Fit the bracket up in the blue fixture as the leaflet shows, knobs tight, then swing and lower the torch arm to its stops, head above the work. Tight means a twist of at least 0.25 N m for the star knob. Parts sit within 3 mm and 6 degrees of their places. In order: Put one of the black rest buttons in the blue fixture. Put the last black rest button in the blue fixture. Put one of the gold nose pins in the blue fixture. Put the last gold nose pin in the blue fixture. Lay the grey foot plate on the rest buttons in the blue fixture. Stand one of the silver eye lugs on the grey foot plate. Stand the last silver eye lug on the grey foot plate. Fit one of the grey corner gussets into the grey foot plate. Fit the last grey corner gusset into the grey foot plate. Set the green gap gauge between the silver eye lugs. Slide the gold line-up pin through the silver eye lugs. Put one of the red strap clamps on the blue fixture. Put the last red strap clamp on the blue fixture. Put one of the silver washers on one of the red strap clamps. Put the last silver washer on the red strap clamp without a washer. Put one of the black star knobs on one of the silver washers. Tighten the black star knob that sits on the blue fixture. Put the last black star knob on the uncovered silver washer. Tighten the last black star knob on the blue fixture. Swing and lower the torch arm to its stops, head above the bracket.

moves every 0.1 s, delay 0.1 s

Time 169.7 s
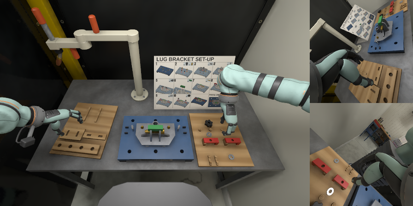C552 R571629321500600500501500400034t513516605i520563605m505563605e612564292 L422620315501600499436500423059t513497604i520425605m505425605e370533251 E500550

hold
Rt500499500i500501500m500501500
R501500499t500495500i500505500m500505500
R501503500501500499500
R501515500
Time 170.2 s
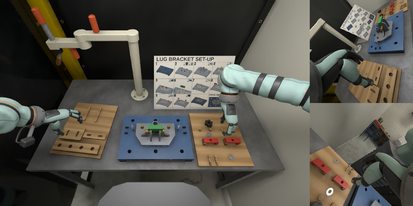C552 R571629321500600500501500400038t513514605i520565605m505565605e612564292 L422620315500600499436500423059t513497604i520425605m505425605e370533251 E500550

R501528499
R500538499
R500542499
R501534499
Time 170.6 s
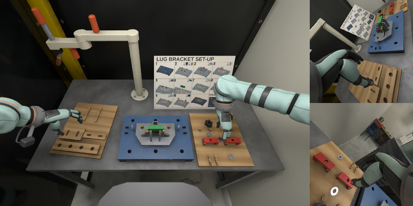C552 R571644321501600500501500400044t513512605i520567605m505568605e609572291 L422620315500600499436500423059t513497604i520425605m505425605e370533251 E500550

R501522499
R500512499
R500505498
R501501499
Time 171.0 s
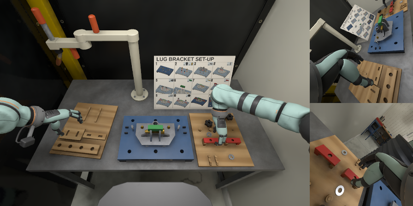C552 R571653321500600500501500400044t513512605i520567605m505568605e605579291 L422620315500600499436500423059t513497604i520425605m505425605e370533251 E500550

hold
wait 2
Rt500497501i499504501m500496499
Rt500491501i498511501m499485491
Rt500484500i495517500m499474477
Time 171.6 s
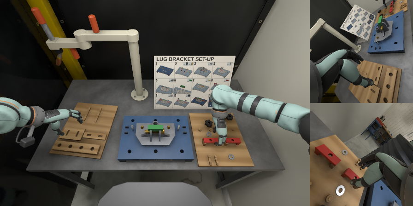C552 R571653321501600501501501400045t513510605i520570606m505566604e605580290 L422620315501600499436500423059t513497604i520425605m505425605e370533251 E500550

Rt500482498i495517498m500473464
Rt500486498i495511497m501484469
Rm501494480
Rt500496499
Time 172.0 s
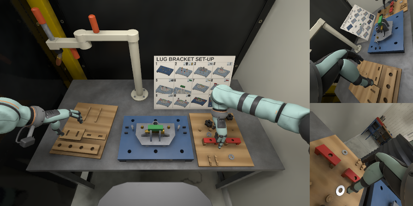C552 R571653321501600501501501400058t513492604i514587605m505537569e605580290 L422620315501600499436500423059t513497604i520425605m505425605e370533251 E500550

Rm500499496
hold
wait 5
R500499499t500503501i499500500
R500501499t500507502i500498501
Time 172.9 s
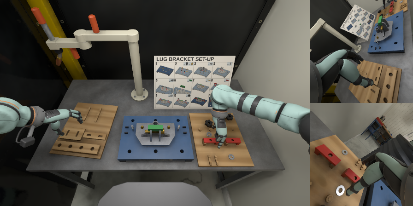C552 R571653321501600501501501400059t513489603i513585605m505536563e605580290 L422620315501600499436500423059t513497604i520425605m505425605e370533251 E500550

R500502498t500511503i500493502m500500498
R500503498t500507501i500496500m500501500
R500503499t500506500i500495500
R500503499499500500500t500507499i500493499m500500501
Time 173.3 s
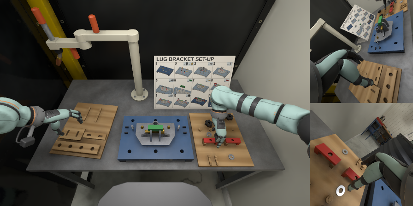C552 R571655321501600500501500400047t513499606i513579607m505537562e605581290 L422620315501600499436500423059t513497604i520425605m505425605e370533251 E500550

R500504499t500507499
R501507499500500501500t500509499
R501510498t500503500i500496499
R500512498t500503500i500497500
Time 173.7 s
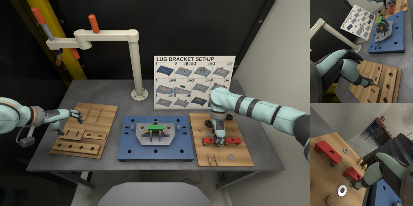C552 R571658321500600499501499400035t513507605i513573606m505537563e604583290 L422620315501600499436500423059t513497604i520425605m505425605e370533251 E500550

R500512499t500503500i500496500
Rt500501500i500499500
R501501499t500506500i500494500m500500498
Rt500501500i500499500m500500499
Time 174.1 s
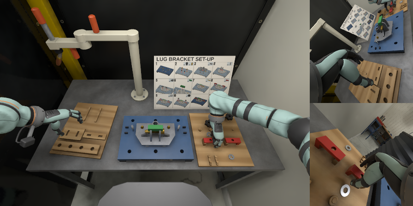C552 R571662320500600499501499400031t513509605i513569606m505537563e602586290 L422620315501600499436500423059t513497604i520425605m505425605e370533251 E500550

R500499499t500506499i500494499m500500499
Rt500501500i500498500m500500501
Rt500506500i500492500
Rt500510500i500489500
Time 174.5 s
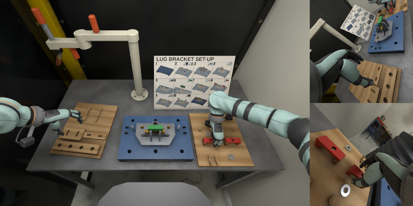C552 R571662321500600500501500400024t513514604i513564605m505537562e602586290 L422620315501600499436500423059t513497604i520425605m505425605e370533251 E500550

Rt500511500i500488500
Rt500511500i500494500
Rt500503500i500494500
Rt500503499i500494498
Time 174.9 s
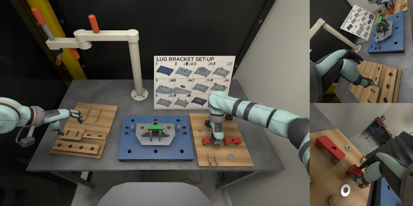C552 R571662321500600500501500400012t513522605i513555606m505536562e602586290 L422620315501600499436500423059t513497604i520425605m505425605e370533251 E500550

Rt501508497i502488496m500500498
Rt501514495i502484494m500500497
Ri502486495
Rt501516495i502486495m500500497
Rt501516496m500500497
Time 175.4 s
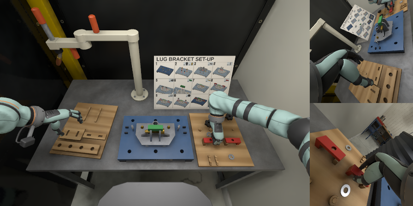C552 R571662320500600500501500400011t513522604i513553605m505537560e602586290 L422620315500600499436500423059t513497604i520425605m505425605e370533251 E500550

hold
hold
R500496499m500500497
R500493499
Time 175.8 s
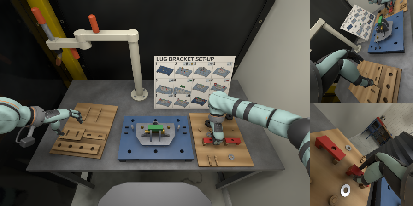C552 R571662320500600500501500400011t513522604i513553605m505537557e602586290 L422620315501600499436500423059t513497604i520425605m505425605e370533251 E500550

R501490499
R501489499m500500498
R500490499
R500493499
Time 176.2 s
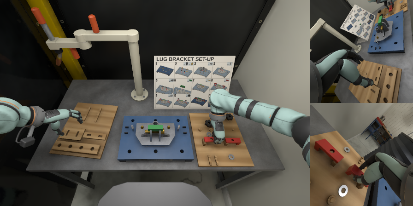C552 R571659320500600500501500400011t513522604i513553605m505537554e603584290 L422620315500600499436500423059t513497604i520425605m505425605e370533251 E500550

Rm500501499
hold
hold
R500485499500501500500
R498470499500502500500
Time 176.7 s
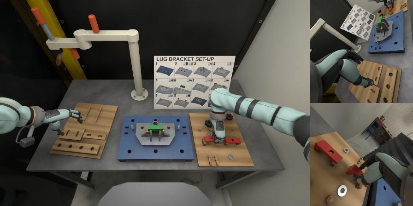C552 R571658320500600500501500400011t513522604i513553605m505538553e604583290 L422620315500600499436500423059t513497604i520425605m505425605e370533251 E500550

R493456500500507500500
R486446501500513500500
R476447502500522500500
R467453504500530501500
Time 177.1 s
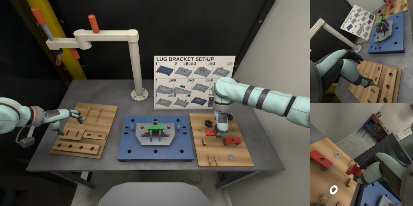C552 R567640321500600501490501401011t513522604i513553605m505538553e609572291 L422620315500600499436500423059t513497604i520425605m505425605e370533251 E500550

R464464504499533502500
R463474504499534501500
R462482505500535501500
R462488504501535502500
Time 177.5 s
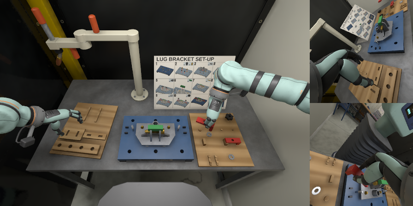C552 R552625323500600501445501416011t513522604i513553605m505538553e610565292 L422620315501600499436500423059t513497604i520425605m505425605e370533251 E500550

R463492504501534502500
R463494504501534501500
R462496504501535501500
R462498504501535501500
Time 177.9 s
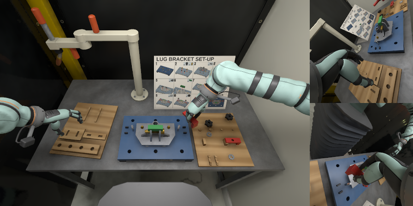C552 R535622325501600502411501455011t513522604i513553605m505538553e610566292 L422620315500600499436500423059t513497604i520425605m505425605e370533251 E500550

R463499504501535501500
R462498504502535501500
R462498503502534501500
R462498503502534501500
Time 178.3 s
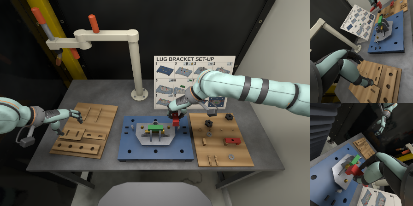C552 R519622328502600502400502507011t513522604i513553605m505538553e606566296 L422620315500600499436500423059t513497604i520425605m505425605e370533251 E500550

R461497504502535501500
R461497504502535501500
R462498504502535501500
R462499504502535501500
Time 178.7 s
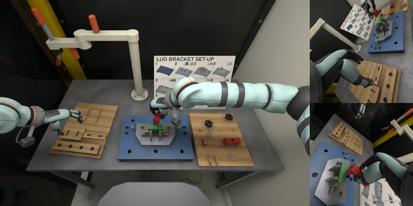C552 R502622329503600502417502555011t513522604i513553605m505538553e593570303 L422620315500600499436500423059t513497604i520425605m505425605e370533251 E500550

R462501504502535500500
R462506504502534500500
R462514505502534500500
R464523504502534500500
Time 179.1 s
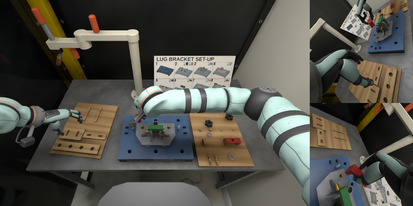C552 R485624332504600501456501590011t513522604i513553605m505538553e569577308 L422620315500600499436500423059t513497604i520425605m505425605e370533251 E500550

R471534502502527500500
R479541501502519500500
R490534500502511500500
R497522499501505500500
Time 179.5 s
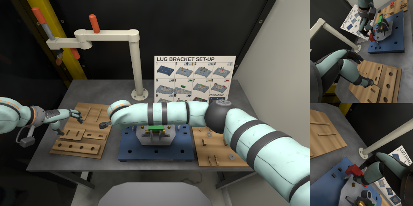C552 R473639334505600500496501600011t513522604i513553605m505538553e546586302 L422620315501600499436500423059t513497604i520425605m505425605e371533251 E500550

R500512499
R501505500
R501501499
hold
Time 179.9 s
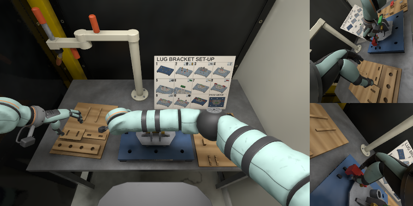C552 R471646334505600500500500600011t513522604i513553605m505538553e542589300 L422620315500600499436500423059t513497604i520425605m505425605e370533251 E500550

hold
R499498499499499497500e491493501
R497499499498499494500e484489501
R497500499499500495500
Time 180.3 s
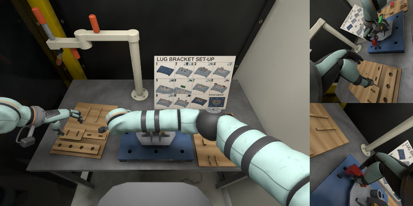C552 R471647334507600499499501600011t513522604i513553605m505538553e541588300 L422621315501600499436500423059t513497604i520425605m505425605e370533251 E500550

R500502499e493494502
R501504499500500500500e496494503
R502507500e496497500
R502509499e495497499
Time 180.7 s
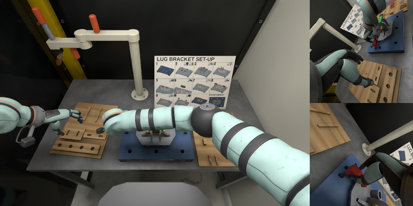C552 R470649334512599498499502600011t513522604i513553605m505538553e538585300 L422620315501600499436500423059t513497604i520425605m505425605e370533251 E500550

R501510499e495498499
R501509499e495501498
R500507498
R501504499
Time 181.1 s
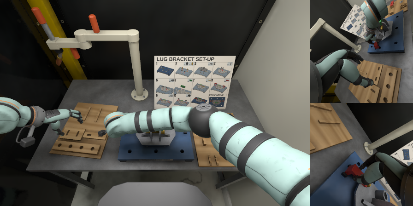C552 R470654334512599498499502600011t513522604i513553605m505538553e536584300 L422620315501600499436500423059t513497604i520425605m505425605e370533251 E500550

R501502499
hold
hold
hold
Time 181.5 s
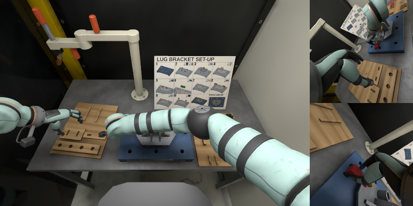C552 R470655334512599498499502600011t512522604i513553605m505538553e535585299 L422620315501600500436500423059t513497604i520425605m505425605e370533252 E500550

Rt501508498i501493498
Rt500501500i500500501
Rt500499500i500501500
Rt500498500i500502500
Rt500498500i500502499
Rt500497500i500503500
Rt500493500i500508500m500499503
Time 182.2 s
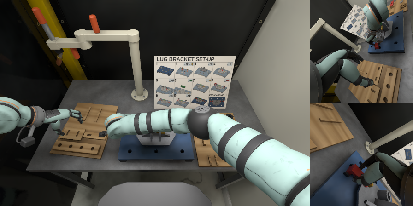C552 R470656334512599498499502600015t512519605i513556605m505538553e535585299 L422621315501600499436500423059t513497604i520425605m505425605e370533252 E500550

Rt500495500m500500505
Ri500506500m500500506
Rt501500500m500500505
Rm500500504
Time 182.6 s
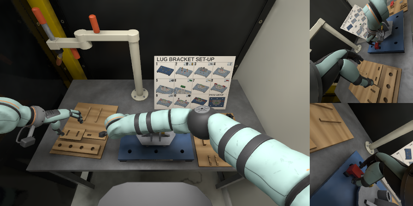C552 R470656334512599498499502600024t512514605i513563605m505537558e535585299 L422620315501600499436500423059t513497604i520425605m505425605e370533252 E500550

Rm500499503
R501497499
R501493499m500500502
R501487499m500500501
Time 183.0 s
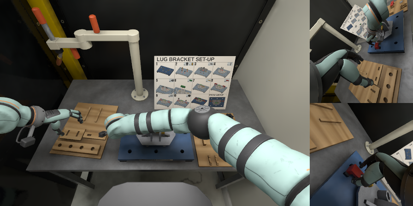C552 R470655334512599498499502600023t513515605i513564605m505536562e535585299 L422621315501600499436500423059t513497604i520425605m505425605e370533251 E500550

R501482499
R504473498
R509461498
R521457497t500499500i500501500e527482516
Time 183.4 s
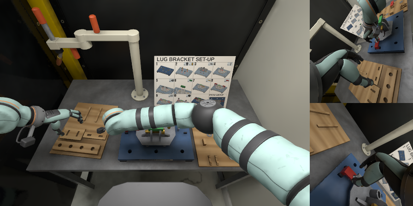C552 R471645334512599498499502600023t513515605i513564605m505537562e538582302 L422621315501600499436500423059t513497604i520425605m505425605e370533251 E500550

R538461495500500501500e542481518
R552470493
R560482492499500501500
R563491492499501501500
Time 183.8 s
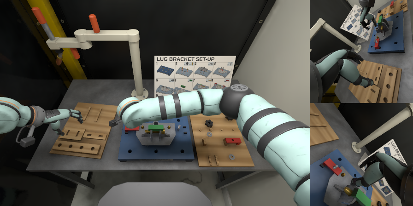C552 R489630332509600499499501600024t513514605i513565605m505537562e556575309 L422620315501600499436500423059t513497604i520425605m505425605e370533251 E500550

R563496492500501501500
R563499492t500499500i500501500
R563500492499500501500
R563499492e559486476
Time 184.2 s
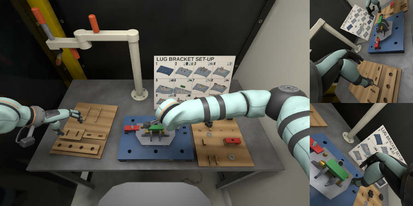C552 R516629329507600500499500600025t513514605i513565605m505537562e584573306 L422620315501600499436500423059t513497604i520425605m505425605e370533251 E500550

R564499492500500501500e558482470
R564499492500501501500t500499500i500501500e555481464
R564499492500501501500
R563499492500500501500t500499500i500501500
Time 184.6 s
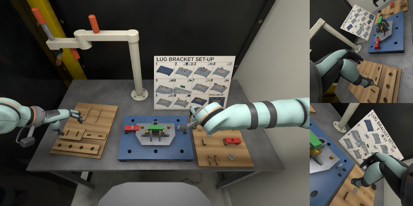C552 R543629326504600500499500600026t513513605i513566605m505537562e610566292 L422621315501600499436500423059t513497604i520425605m505425605e370533251 E500550

R563499492500500501500
R562501492500500502500t500499500i500501500
R561504492500500502500
R560511493t500499500i500501500
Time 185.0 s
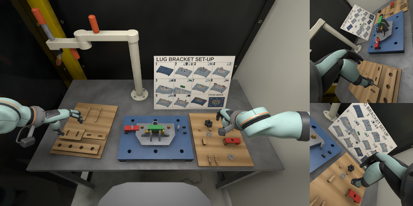C552 R571630323502600500499500600027t513512605i513567605m505537562e628555271 L422621315501600500436500423059t513497604i520425605m505425605e370533252 E500550

R557520493500500501500e510484471
R547530494500500502500
R533538496
R520536497
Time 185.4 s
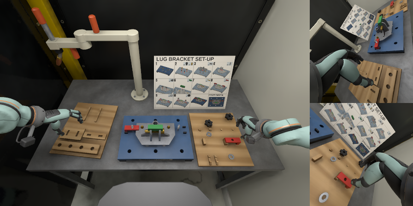C552 R594641321500600500499500600028t513512605i513567605m505537562e634548257 L422620315500600500436500423059t513497604i520425605m505425605e370533252 E500550

R509526498
R502515498
R500507499
R499502499
